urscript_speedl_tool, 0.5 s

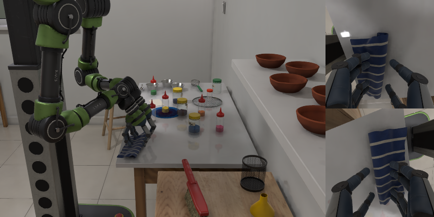R -120 691 1330, 0 100 0, -97 1 23, 45, tips 0 -31 146, 12 30 147, -12 30 147. L -101 691 1410, -1 100 0, 97 1 -23, 44, tips 0 31 146, 12 -30 147, -12 -30 147. Base. Camera 728, 0 37 93, 100 1 0

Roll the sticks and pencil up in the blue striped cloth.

speedl(in_tool([0.001, 0.000, 0.002, 0.00, 0.00, 0.00]), a=5) # right
rq_move(171) # right
set_thumb([0.000, 0.002, 0.000]) # right
set_index([0.000, -0.003, 0.000]) # right
set_middle([0.000, -0.004, 0.000]) # right
speedl(in_tool([-0.001, 0.003, 0.009, 0.02, -0.01, 0.00]), a=5) # left
rq_move(173) # left
set_thumb([0.000, -0.004, 0.000]) # left
set_index([0.000, 0.004, 0.000]) # left
set_middle([0.000, 0.004, 0.000]) # left
set_base([0.000, 0.000, 0.000])
